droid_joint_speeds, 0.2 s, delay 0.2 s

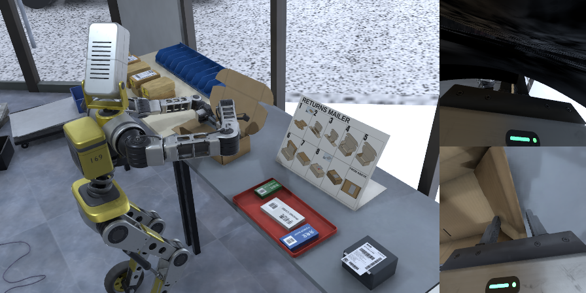R joints 87 27 -93 88 -92 85 -122, 481 -101 853, 0 0 -100, 4 -100 0, 54. L joints 52 24 -45 40 130 -82 83, 561 109 845, 1 -99 -15, 100 1 -3, 6. Torso joints 346. Base. Camera -350 -1436 1948, 42 71 -57, 83 -55 -7

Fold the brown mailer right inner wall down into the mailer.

[-0.01, -0.01, 0.00, -0.03, 0.00, -0.01, -0.09, 0.51, 0.00, 0.00, 0.00, 0.00, 0.00, 0.00, 0.00, 0.94, 0.000, 0.000, 0.000, 0.00]
